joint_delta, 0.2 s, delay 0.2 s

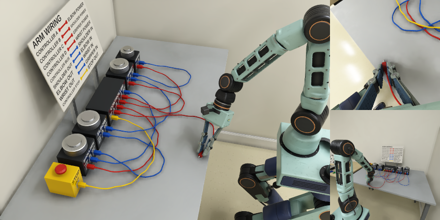R joints 22 6 21 139 51 33 -108, 389 113 27, 22 45 -87, 89 -45 0, 13. Torso joints 206. Base. Camera 323 994 1055, 18 -71 -68, -97 -24 0

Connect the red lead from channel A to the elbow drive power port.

R474441509455432502736487 B500500500
